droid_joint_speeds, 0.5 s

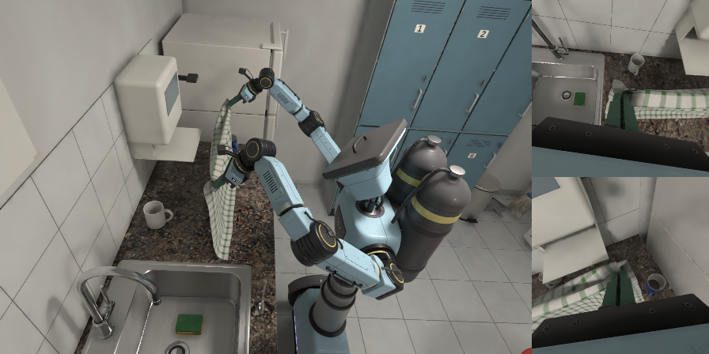R joints 121 59 -78 61 76 -85 9, 555 -551 377, 72 -14 -68, -18 -98 1, 3. L joints 128 10 -89 66 -88 84 -133, 556 13 377, 63 -12 -77, -18 -98 0, 3. Torso joints 230. Camera 453 773 1064, -5 -76 -65, -100 0 8

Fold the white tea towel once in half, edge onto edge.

[0.17, -0.15, 0.05, -0.24, -0.05, -0.16, -0.13, 0.96, 0.12, -0.10, 0.08, -0.27, 0.09, 0.14, -0.19, 0.96, 0.000]
